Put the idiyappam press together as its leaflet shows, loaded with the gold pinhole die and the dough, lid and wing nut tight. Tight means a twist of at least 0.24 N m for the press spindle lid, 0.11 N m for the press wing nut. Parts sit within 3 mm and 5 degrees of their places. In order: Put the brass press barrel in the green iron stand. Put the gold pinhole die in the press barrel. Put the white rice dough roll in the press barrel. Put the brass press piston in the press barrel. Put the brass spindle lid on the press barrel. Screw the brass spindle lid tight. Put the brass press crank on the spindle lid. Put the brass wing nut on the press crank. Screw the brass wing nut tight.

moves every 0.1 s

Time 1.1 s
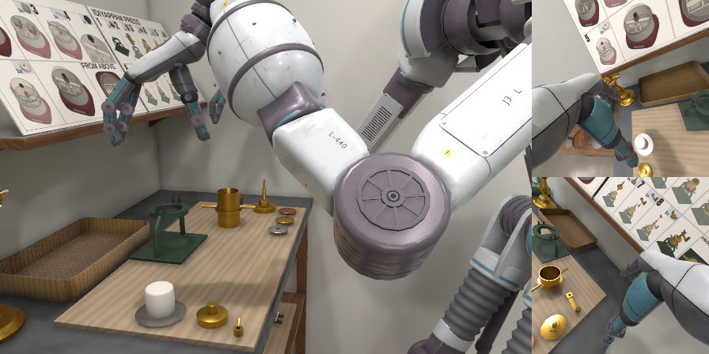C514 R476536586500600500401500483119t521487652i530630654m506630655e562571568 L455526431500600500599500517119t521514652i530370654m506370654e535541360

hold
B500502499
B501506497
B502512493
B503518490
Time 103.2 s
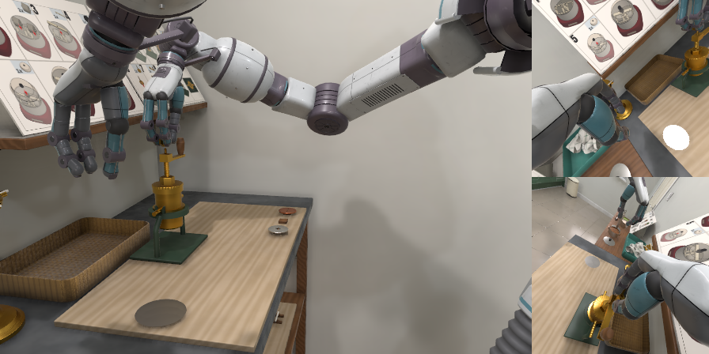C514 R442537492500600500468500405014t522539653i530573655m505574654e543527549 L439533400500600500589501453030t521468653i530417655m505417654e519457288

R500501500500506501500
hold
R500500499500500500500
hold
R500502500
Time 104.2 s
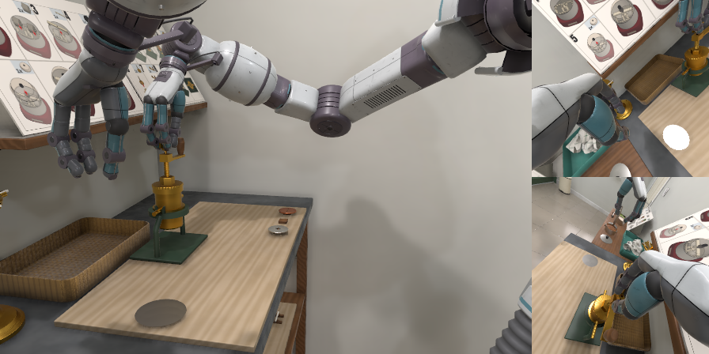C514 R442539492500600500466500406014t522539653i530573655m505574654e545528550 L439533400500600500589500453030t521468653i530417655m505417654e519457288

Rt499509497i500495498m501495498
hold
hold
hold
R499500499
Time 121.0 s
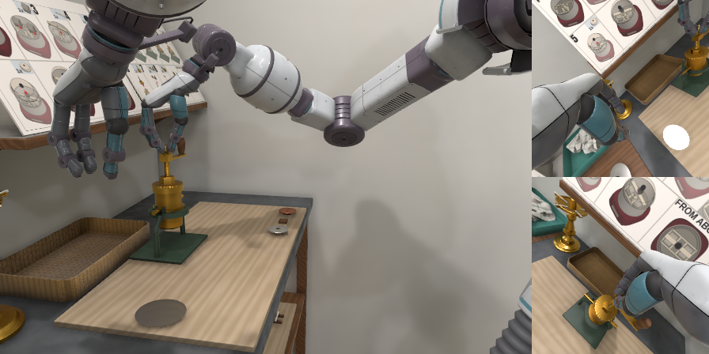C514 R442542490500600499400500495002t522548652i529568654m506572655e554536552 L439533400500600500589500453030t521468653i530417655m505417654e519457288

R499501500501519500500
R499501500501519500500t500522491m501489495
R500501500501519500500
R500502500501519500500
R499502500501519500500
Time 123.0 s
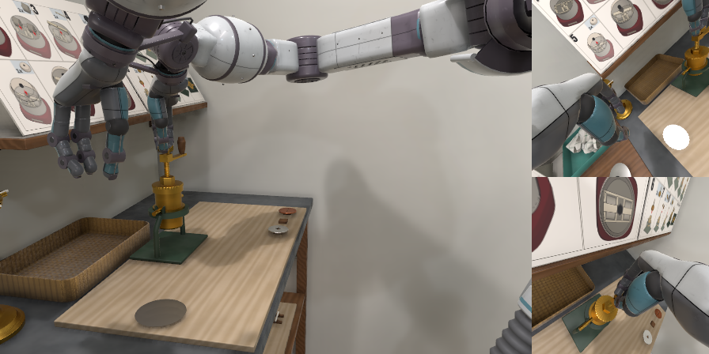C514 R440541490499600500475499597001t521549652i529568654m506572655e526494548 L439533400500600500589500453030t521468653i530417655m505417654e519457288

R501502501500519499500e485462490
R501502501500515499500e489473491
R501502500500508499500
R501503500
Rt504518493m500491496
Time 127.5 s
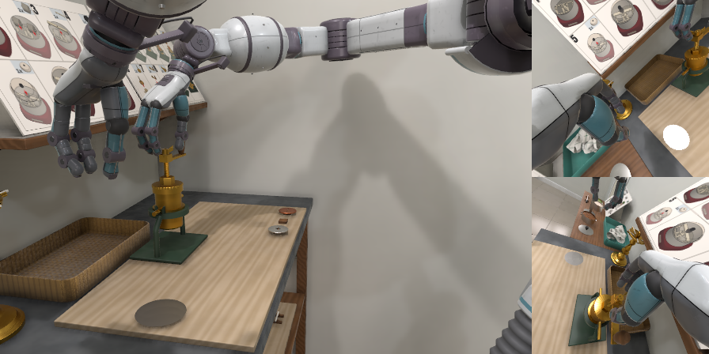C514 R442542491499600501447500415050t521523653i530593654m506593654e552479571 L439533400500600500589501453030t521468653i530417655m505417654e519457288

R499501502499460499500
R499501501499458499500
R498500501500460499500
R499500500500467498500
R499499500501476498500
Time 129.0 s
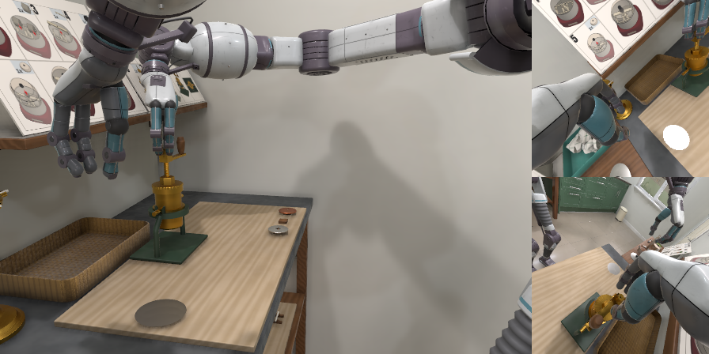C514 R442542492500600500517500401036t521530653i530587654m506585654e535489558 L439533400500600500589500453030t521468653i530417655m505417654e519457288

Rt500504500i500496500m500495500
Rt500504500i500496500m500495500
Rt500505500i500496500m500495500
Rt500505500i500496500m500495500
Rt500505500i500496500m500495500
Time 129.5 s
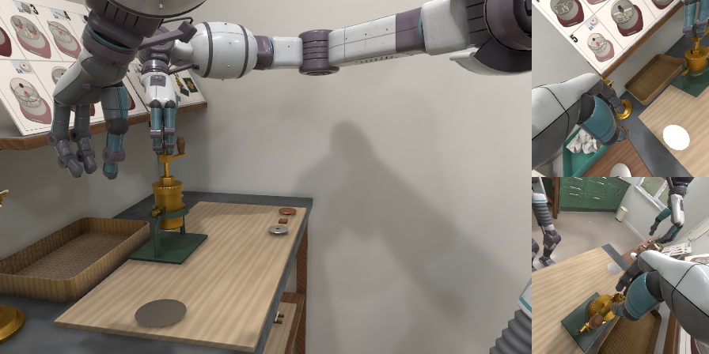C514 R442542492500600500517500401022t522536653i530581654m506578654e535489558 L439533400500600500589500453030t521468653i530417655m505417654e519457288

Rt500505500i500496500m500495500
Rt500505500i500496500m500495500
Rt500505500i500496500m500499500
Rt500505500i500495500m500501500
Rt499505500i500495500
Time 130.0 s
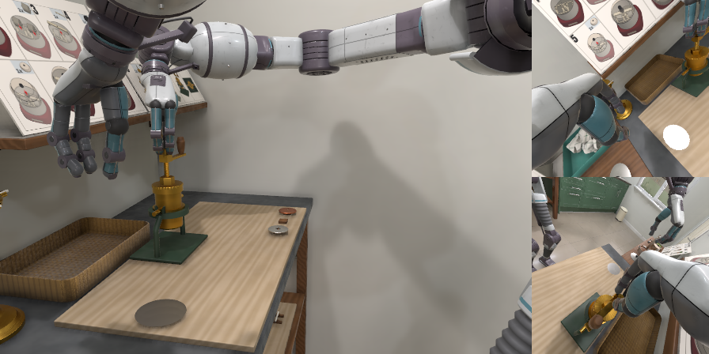C514 R442542492500600500517500401011t522544654i529574655m506575655e535489558 L439533400500600500589500453030t521468653i530417655m505417654e519457288

Rt499505500i500495500
Rt500503500i501500500
Rt501507497i500495498m500496499
Rt502517493i500489495m500493497
Rt503526489i499483493m501490496
hold
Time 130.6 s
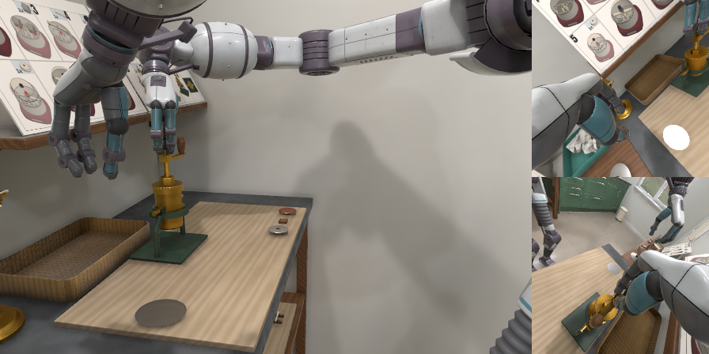C514 R442542492500600500517500401003t522548652i530569653m506574654e536489558 L439533400500600500589500453030t521468653i530417655m505417654e519457288

hold
Rm500490496
hold
hold
R498500499500502500500
R498500499500508500500
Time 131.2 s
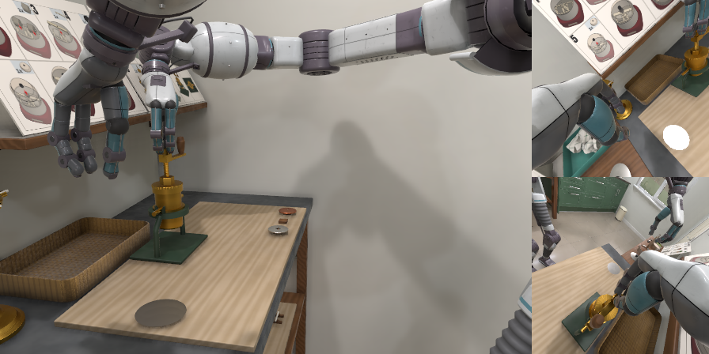C514 R442542492500600500515500401003t522549652i530569653m505574654e536489558 L439533400500600500589500453030t521468653i530417655m505417654e519457288

R499500499500513500500
R500500499499513500500
R500500499499510500500
R499500500499509500500
R499500500500509501500
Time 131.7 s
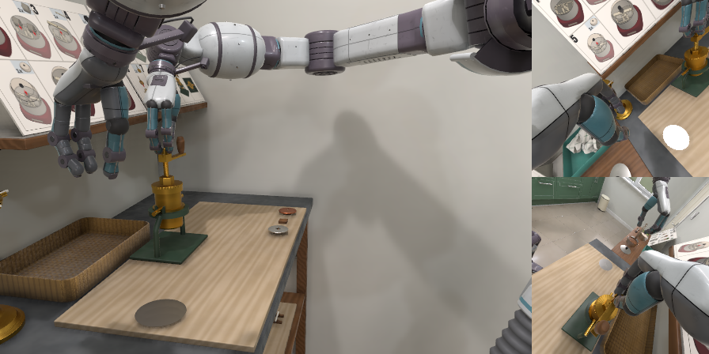C514 R442542492501600500495500400002t521549652i530569653m505574655e540489562 L439533400500600500589500453030t521468653i530417655m505417654e519457288

R499500499500509501500
R500501499500509500500
R500501500499509500500e507496505
R499501500499509500500
R499501500500509500500i500489495m501489494
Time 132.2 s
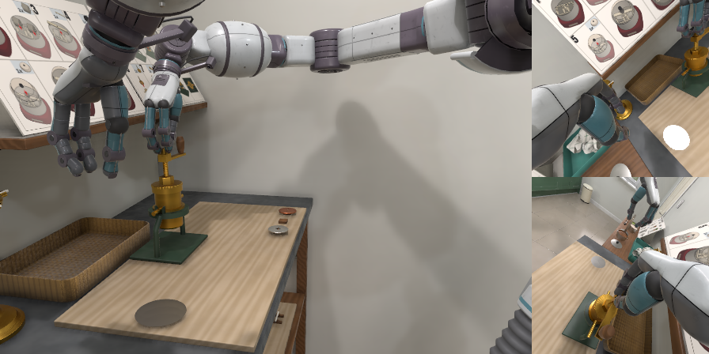C514 R442542491501600500480500402002t521549652i530567653m505575655e544487565 L439533400500600500589501453030t521468653i530417655m505417654e519457288

R500501499500508500500
R499501500500508501500
R499501500500509501500
R500501500499509500500t504523490i499491497m501486494
R499501500499509500500
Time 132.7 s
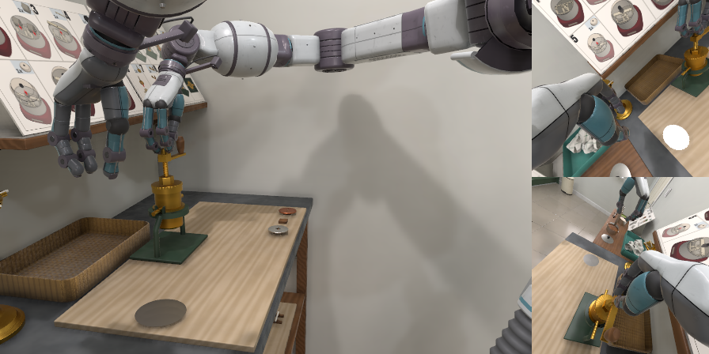C514 R442542491501600500466500406002t521549652i530566652m506577655e547487567 L439533400500600500589501453030t521468653i530417655m505417654e519457288

R499501500500509500500
R499501500500509500500
R499501500500509500500
R499500500500499500500
hold
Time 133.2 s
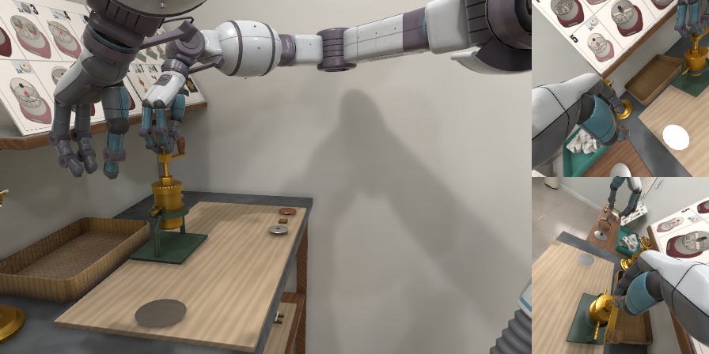C514 R442542491501600500459500409002t521549652i530566653m506576655e549487568 L440533400500600500589501453030t521468653i530417655m505417654e519457288

hold
hold
hold
R501501500500501500500
R502501500500502500500
R501501500500504500500
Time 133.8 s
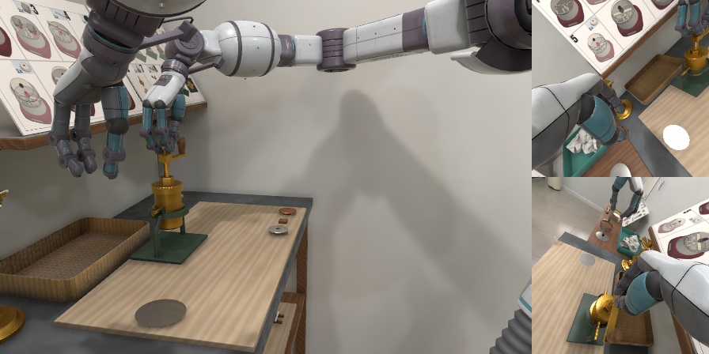C514 R443542491501600500459501409002t521549652i530566653m506576655e549487568 L439533400500600500589501453030t521468653i530417655m505417654e519457288

R500500500500507500500
R500500500500509501500
R500500500500509501500t505523491i500492497m500485493
R500500500500507500500
R500501500500505500500
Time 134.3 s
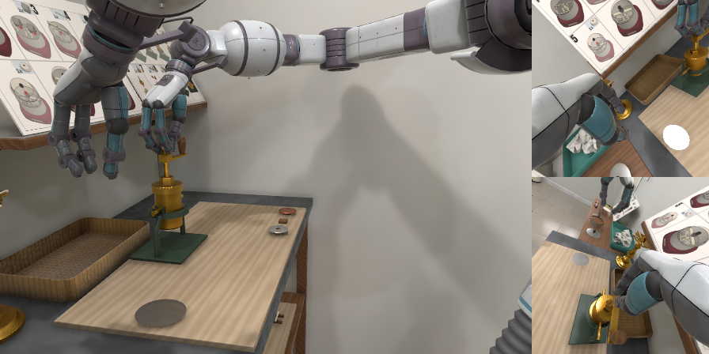C514 R443542491501600500448501415002t521549652i530566653m506576655e551486570 L439533400500600500589500453030t521468653i530417655m505417654e519457288

R500501500500504500500
R500501500500504500500
R500501500500504500500
R500501500500504500500
R500501500500504500500
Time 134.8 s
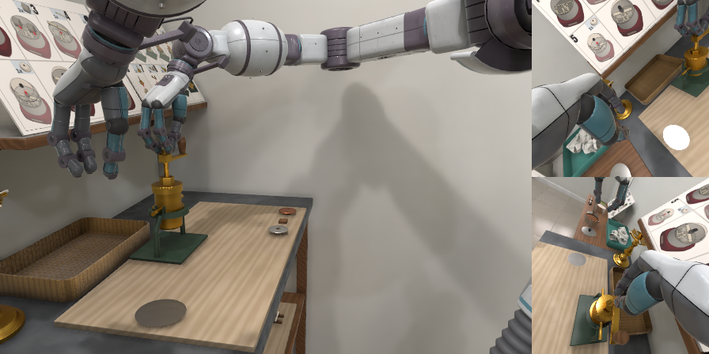C514 R443542491501600500443501418002t521549652i530566653m506576655e552486570 L439533400500600500589500453030t521468653i530417655m505417654e519457288

R500501500500504500500t506523491i499493497
R500500500500500500500
hold
hold
hold
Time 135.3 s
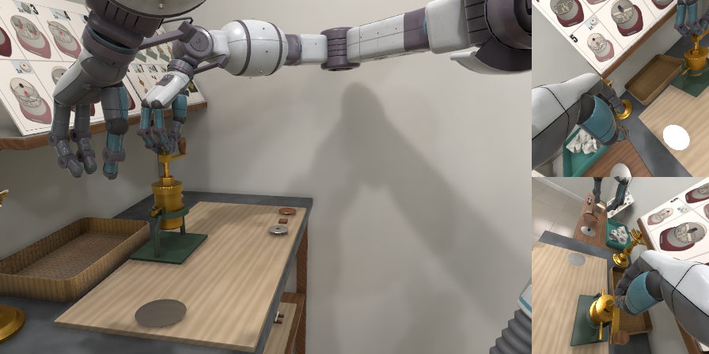C514 R443542491501600500442501418002t521549652i530566653m506576655e552486570 L439533400500600500589500453030t521468653i530417655m505417654e519457288

hold
Rt506519492i500494497m501487493
Rt502508498i500497499m500494498
Rt500499500i500501500m499500500
Rm500501500
Ri500501500
Rt501500500i500501500m500501500
Rt500498500i500502500m500502500
Rt500492500i500508501m500506500
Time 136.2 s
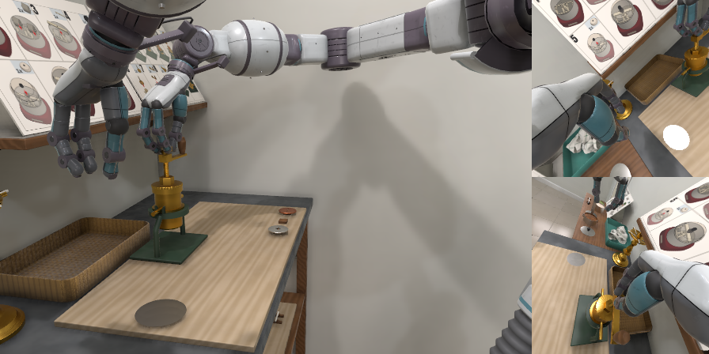C514 R443542491501600500442501419007t521546652i530568653m506579655e552486570 L439533400500600500589500453030t521468653i530417655m505417654e519457288

Rt501486500i500515501m500509499
Rt501485500i500516501m500510499
Rt500487501i500514501m500509500
Rt500489501i500511501m500509500
Rt500489500i500511500m500510500
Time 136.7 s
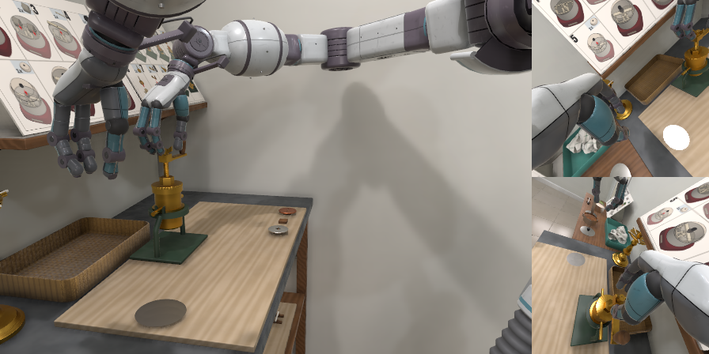C514 R443542491501600500442501419043t521527653i530589655m506593655e552486570 L439533400500600500589500453030t521468653i530417655m505417654e519457288

Rt500488500i500511500m500511500
Rt500488500i500511500m500511500
Rt500488500i500511500m500511500
Rt500489500i500511500m500511500
Rt500489500i500511500m500511500
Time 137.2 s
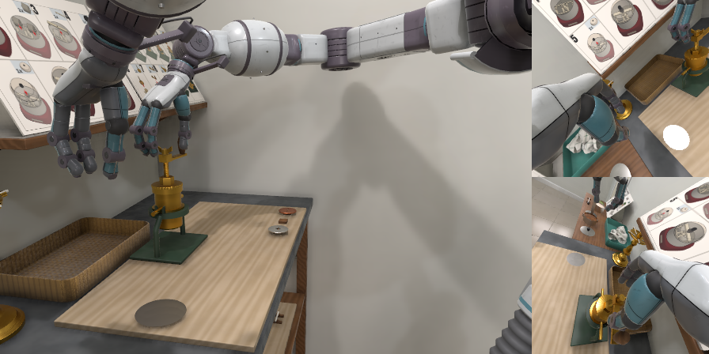C514 R443542491501600500442501419079t521510653i530607655m506610655e552486570 L439533400500600500589500453030t521468653i530417655m505417654e519457288

Rt500489500i500511500m500511500
Rt500489500i500510500m500511500
Rt500489500i500510500m500510500
Rm500506500
Rm500502500
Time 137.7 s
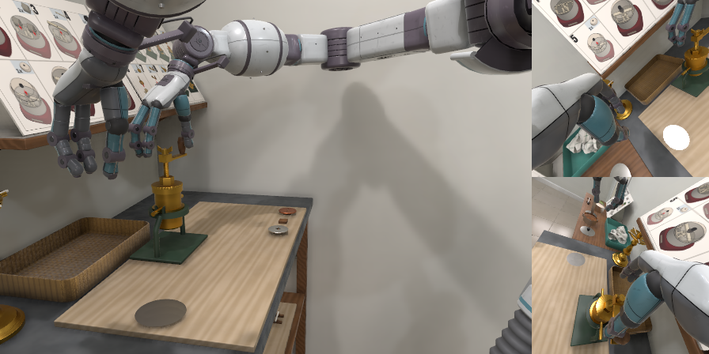C514 R443542491501600500442501419112t521492653i530624655m506626655e552486570 L439533400500600500589500453030t521468653i530417655m505417654e519457288

Rm500499500
Rm500498500
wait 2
R499500500
R497500501
R496500502
R495500503
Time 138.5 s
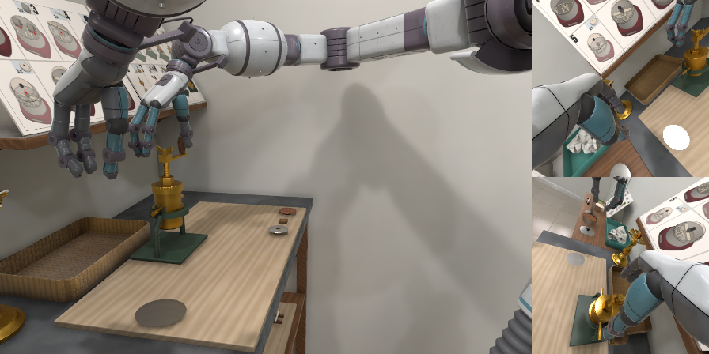C514 R442542491501600500442501419113t521492653i530624655m506625655e551486570 L439533400500600500589500453030t521468653i530417655m505417654e519457288

R495500503
R496500503
R496500503
hold
R497500501
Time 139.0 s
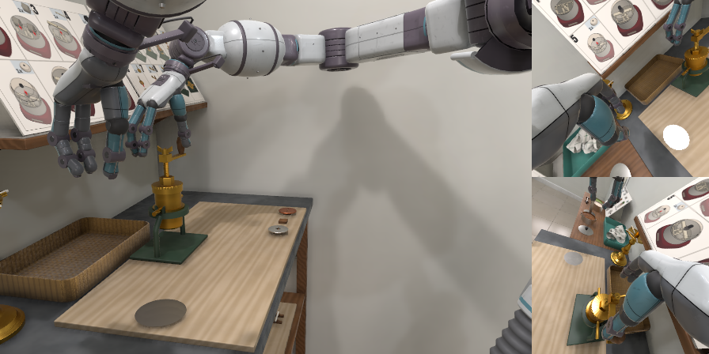C514 R440542492501600500441501419113t523491653i530624655m506625655e551486569 L439533400500600500589501453030t521468653i530417655m505417654e519457288

R500500500t497501500
Rt496501500
hold
Rt496500500
hold
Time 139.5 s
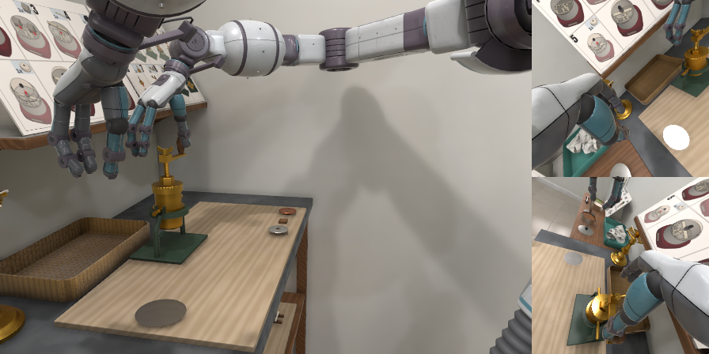C514 R440542492501600500441501419113t523492654i530624655m506625655e551486569 L439533400500600500589500453030t521468653i530417655m505417654e519457288

Rt496500500
Rt496501499
R499501501
R498501501t496501499
R497501501
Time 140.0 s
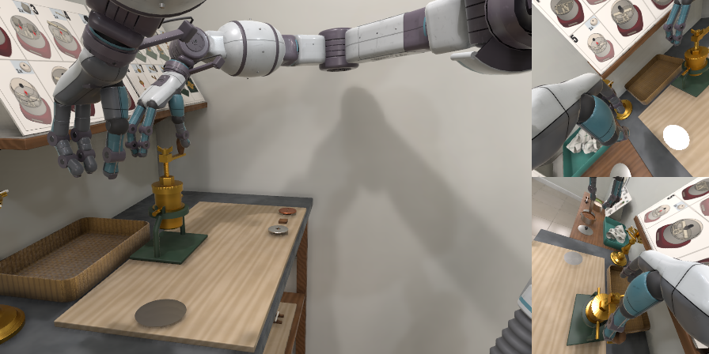C514 R440542492501600500441501419113t522492653i530624655m506625655e551486569 L439533400500600500589501453030t521468653i530417655m505417654e519457288

Rt496501499
R500500500500500500500t495501498
R500500500t493495496
R500500500500499500500
Rt495495497
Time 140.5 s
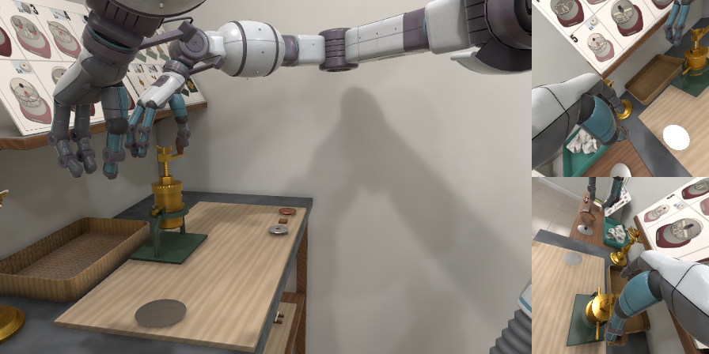C514 R440542492501600500441500419115t519490650i530624655m506625655e551486569 L439533400500600500589500453030t521468653i530417655m505417654e519457288

hold
Rt497497499
Rt499496499
R500500500t501497499
R502500498t503498499
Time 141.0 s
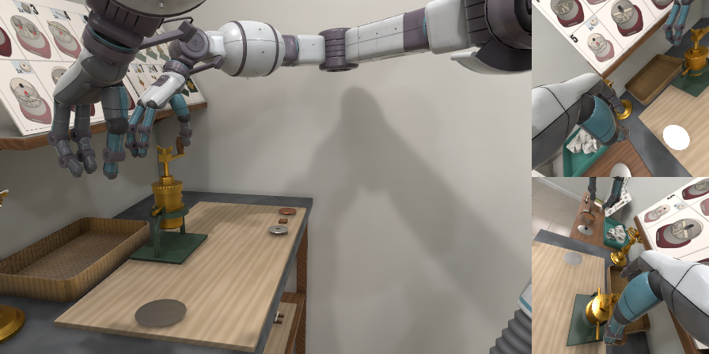C514 R440542492501600500441500419118t521486650i530624655m506625655e551486569 L439533400500600500589500453030t521468653i530417655m505417654e519457288

R504501497t497500499
R505501497t495501500
R504501497t505503503
Rt503505504
Rt505504504
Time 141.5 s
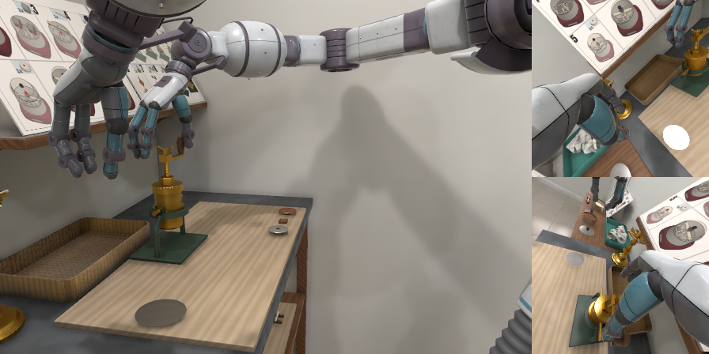C514 R442542491501600500442501419115t523490652i530624655m506625655e551487570 L439533400500600500589500453030t521468653i530417655m505417654e519457288

Rt500503502
Rt499501501
Rt498504500i500496500m500497500
Ri500495500m500495500
R501499500t499504500
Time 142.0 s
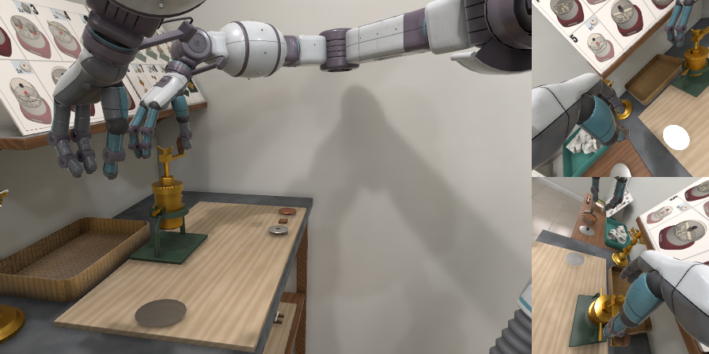C514 R442542491501600500442501419105t521495653i530620655m506621655e551487570 L439533400500600500589500453030t521468653i530417655m505417654e519457288

Rt500504500i500496500m500495500
Rt500504500i500496500m500495500
Rt500504500i500496500m500495500
Rt500503500i500496500m500495500
Rt500503500i500496500m500495500
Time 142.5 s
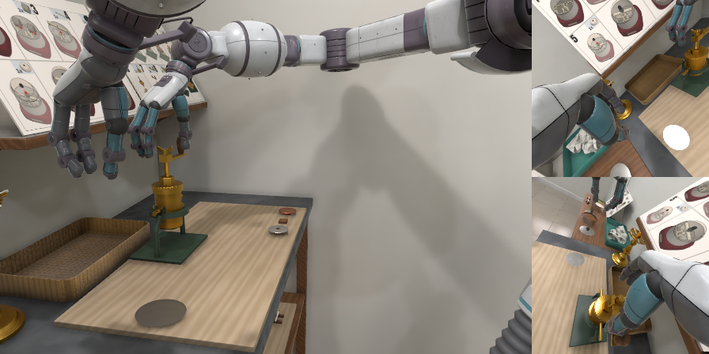C514 R442542491501600500442501419093t521501654i530614655m506614655e551487570 L439533400500600500589500453030t521468653i530417655m505417654e519457288

Rt500503500i500496500m500495500
Rt500503500i500496500m500495500
Rt500503500i500496500m500495500
Rt500503500i500496500m500495500
Rt500503500i500496500m500495500
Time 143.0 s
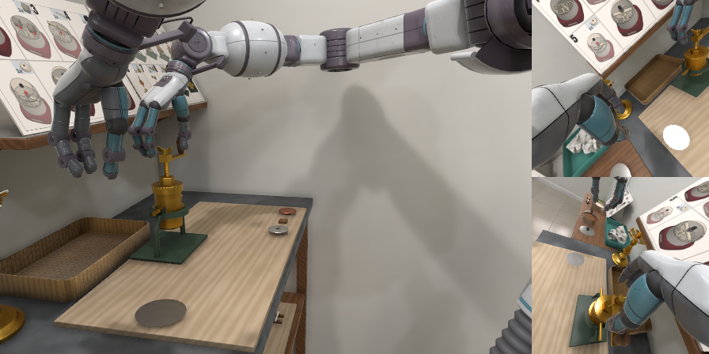C514 R442542491501600500442501419081t522505654i530607655m506606655e551487570 L439533400500600500589500453030t521468653i530417655m505417654e519457288

Rt500503500i500496500m500495500
Rt500503500i500495500m500495500
Rt500503500i500495500m500495500
Rt500503500i500495500m500495500
Rt500504500i500495500m500495500
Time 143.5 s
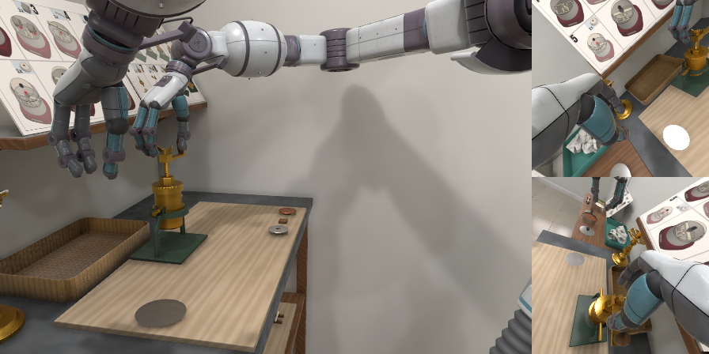C514 R442542491501600500442501419069t522509654i530600655m506598655e551487570 L439533400500600500589500453030t521468653i530417655m505417654e519457288

Ri500495500m500495500
Rt500504500i500495500m500495500
Rt500504500i500495500m500495500
Rt500504500i500495500m500495500
Rt500505500i500495500m500495500
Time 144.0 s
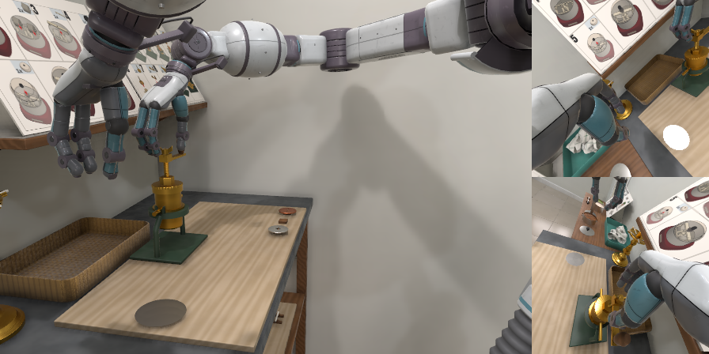C514 R442542491501600500442501419056t522515654i530592655m506590655e551487570 L439533400500600500589500453030t521468653i530417655m505417654e519457288

Rt500505500i500494500m500495500
Rt500505500i500494500m500495500
Rt500506500i500494500m500495500
Rt500506500i500494500m500495500
Rt500506500i500494500m500495500
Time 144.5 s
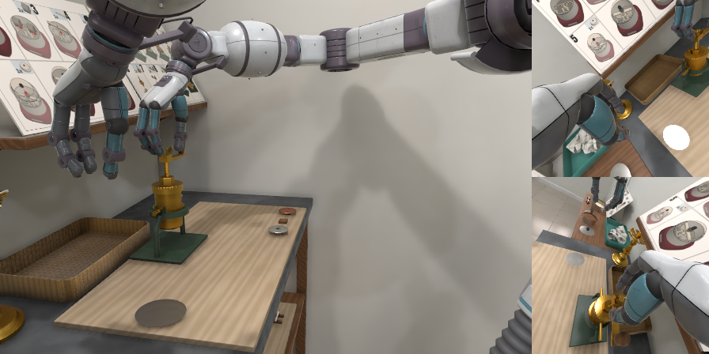C514 R442542491501600500442501419039t522524654i530583655m506582655e551487570 L439533400500600500589500453030t521468653i530417655m505417654e519457288

Rt500506500i500494500m500495500
Rt500506500i500494500m500495500
Rt500506500i500494500m500494500
Rt500506500i500494500m500494500
Rt500507500i500494500m500500499
